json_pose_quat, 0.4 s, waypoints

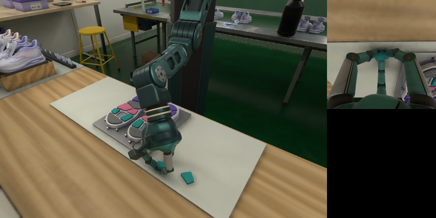R 574 -288 845, 0 0 -100, -98 -18 0, 24, tips 0 -20 153, 17 10 152, -18 10 153. Base. Camera 934 -347 1300, -79 15 -59, 19 98 -1
{"arm": {"position": [0.574, -0.288, 0.845], "rotation": [0.003, 0.767, -0.642, 0.000], "gripper": 0.024, "thumb": [0.000, -0.020, 0.153], "index": [0.017, 0.010, 0.152], "middle": [-0.018, 0.010, 0.153]}, "base": [0.000, 0.000, 0.000]}

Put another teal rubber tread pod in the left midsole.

{"arm": {"position": [0.574, -0.288, 0.858], "gripper": 0.008, "thumb": [0.000, -0.014, 0.150], "index": [0.011, 0.006, 0.149], "middle": [-0.011, 0.006, 0.149]}}
